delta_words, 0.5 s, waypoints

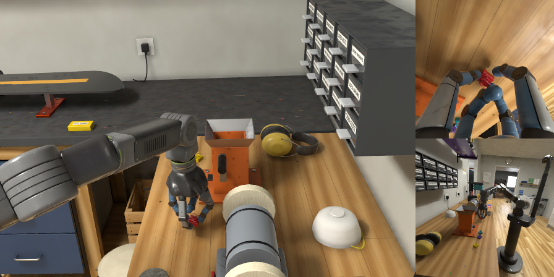R -68 672 918, 7 100 4, -96 6 28, 23, tips 0 -20 148, 30 0 146, 0 19 148, 20 0 104. Camera 710, -2 44 90, 100 5 0

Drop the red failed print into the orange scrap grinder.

R right 15 up 171 away 35 tipaway 3 ccw 29 tipright 12 close 15t500511495i500500500m500485492r500500500
